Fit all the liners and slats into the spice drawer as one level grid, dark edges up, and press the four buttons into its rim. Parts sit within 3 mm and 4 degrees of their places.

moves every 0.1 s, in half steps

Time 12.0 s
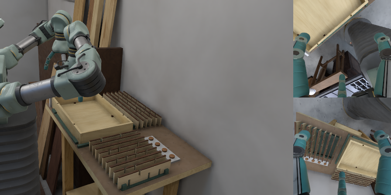C522 R437596495500600500456500590142t500418647i571541647m429541647e460560433 L404593556500600500544500410142t500582647i571459647m429459647e365556610

R499498499 L499498499
B502504502
B506514506
B512528512
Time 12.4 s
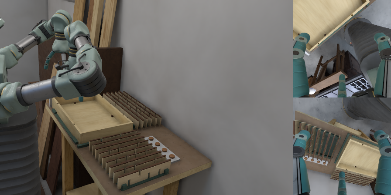C522 R437596497500600501456499590142t500418647i571541647m429541647e460560436 L403593558500600501545501411142t500582647i571459647m429459647e365556612

B517541518
B521551524
B523558527
L494498503 B524560527
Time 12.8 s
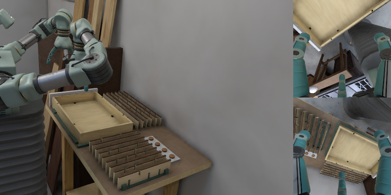C522 R434597529500600500450500586142t500418647i571541647m429541647e461560464 L396594587500600500551500414142t500582647i571459647m429459647e354557634

B523557525
B520549522
B516539518
R500498486 B510526512
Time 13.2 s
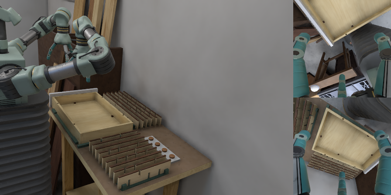C522 R430596552500600500445500584142t500418647i571541647m429541647e461560492 L388594608500600499555499417142t500582647i571459647m429459647e344556656

B505512506
hold
hold
hold
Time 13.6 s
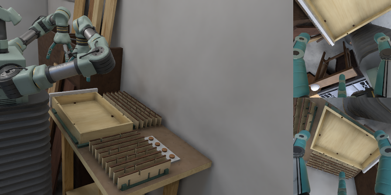C522 R429596554500600500444499583142t500418647i571541647m429541647e461560496 L388593609500600500556500417142t500582647i571459647m429459647e343556659

hold
hold
hold
hold
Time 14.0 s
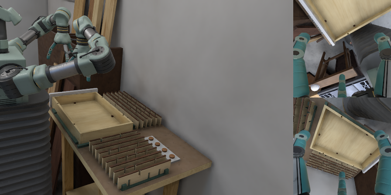C522 R429596556500600500444500583142t500418647i571541647m429541647e460560497 L387593611500600500556500417142t500582647i571459647m429459647e342556659

hold
hold
R501500499500498500500 L499500499500494500500
R503504503500496500500 L499502504500488500500
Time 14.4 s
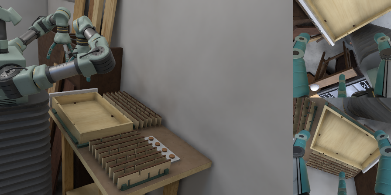C522 R429597555500600500444500583142t500418647i571541647m429541647e460560497 L387593611500600500557500418142t500582647i571459647m429459647e342556659

R507508507500492500500 L499506510500478500500
R510510507500488500500 L497506514500470500500
R513514507500486500500 L497510517500464500500
R513516507500484500500 L496510518500458500500
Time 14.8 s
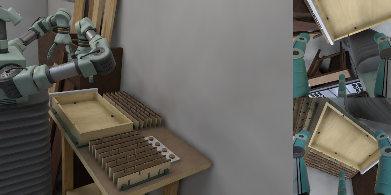C522 R431599557499600500438500579142t500418647i571541647m429541647e461561497 L387595614500600500571500429142t500582647i571459647m429459647e341558660

R513518510500484500500 L497512520500454500500
R516518513501482499500 L497512520501452499500
R517518511501482499500 L497512520501454499500
R520518511501482499500 L494512520501454499500
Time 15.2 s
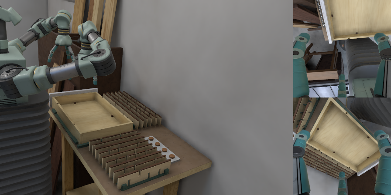C522 R434602559500600500431500572142t500418647i571541647m429541647e461563498 L387598617500600500587500451142t500582647i571459647m429459647e339561662

R520518508500482500500 L494510520500454500500
R518518507500482500500 L494512520500454500500
R517518508500482500500 L496512518500454500500
R516518510500482500500 L494514517500452500500
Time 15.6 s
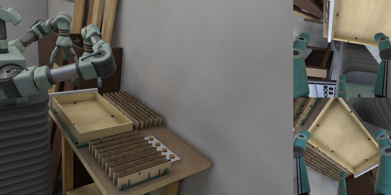C522 R438606561500600500423500564142t500418647i571541647m429541647e462564497 L387600621500600500597500477142t500582647i571459647m429459647e336563664

R514516511500482500500 L496512518500452500500
R516516513500482500500 L496512521500454500500
R516516513501484499500 L496510521500454500500
R517516511501484499500 L497510523501454501500
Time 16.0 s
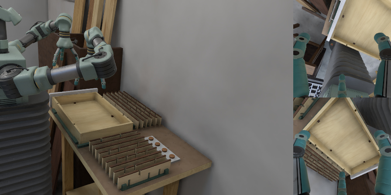C522 R441609563500600500417500556142t500418647i571541647m429541647e462566498 L386602625500600500600500504142t500582647i571459647m429459647e334566665

R517518508501484499500 L496510521501454501500
R517516508500482500500 L497510520500454500500
R518516507500482500500 L496512518501454499500
R518516510500482500500 L497512517501452499500
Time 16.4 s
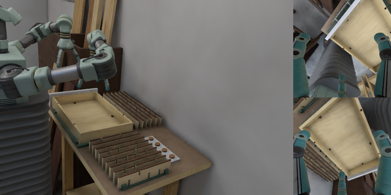C522 R443612565500600500412500548142t500418647i571541647m429541647e463567499 L386604628500600500596500528142t500582647i571459647m429459647e332569666

R518518510500482500500 L496512518501454499500
R517518511500482500500 L496510518500454500500
R518516510501482499500 L496510518500454500500
R518516510501482499500 L497512517500452500500e497524506
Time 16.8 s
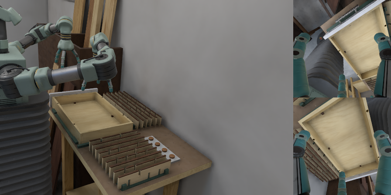C522 R447615567500600500408500538142t500418647i571541647m429541647e463569500 L386607632500600500585500553142t500582647i571459647m429459647e330571667

R518516510501482499500 L496512518500452500500
R518516510500484500500 L497514520500454500500
R518516510500482500500 L497512520500454500500
R518516510500484500500 L497512520500454500500
